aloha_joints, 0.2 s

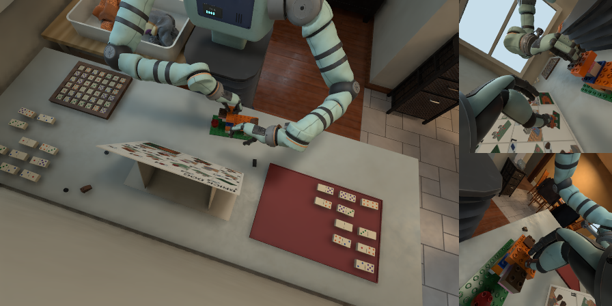R joints 61 24 -67 112 84 -67 10, 303 106 877, -1 9 -100, -16 98 9, 8, tips 12 29 105, 17 49 106, 3 49 105. L joints 26 52 -20 105 132 -78 -52, 426 169 912, 13 -43 -89, 13 90 -42, 42, tips 12 -12 104, 17 -66 105, 3 -66 105. Torso joints 249. Base. Camera 777 199 1597, -39 -6 -92, -30 95 6
[0.460, 0.913, -0.342, 1.834, 2.306, -1.366, -0.907, 0.52, 0.012, -0.012, 0.104, 0.017, -0.066, 0.105, 0.003, -0.066, 0.105, 1.062, 0.426, -1.173, 1.954, 1.462, -1.176, 0.170, 0.10, 0.012, 0.029, 0.105, 0.017, 0.049, 0.106, 0.003, 0.049, 0.105, 0.249, 0.000, 0.000, 0.000]

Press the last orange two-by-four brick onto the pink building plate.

[0.460, 0.912, -0.342, 1.834, 2.306, -1.366, -0.907, 0.52, 0.012, -0.012, 0.104, 0.017, -0.067, 0.105, 0.003, -0.066, 0.105, 1.069, 0.410, -1.177, 1.941, 1.456, -1.176, 0.175, 0.10, 0.012, 0.029, 0.105, 0.017, 0.049, 0.106, 0.003, 0.049, 0.105, 0.249, 0.000, 0.000, 0.000]
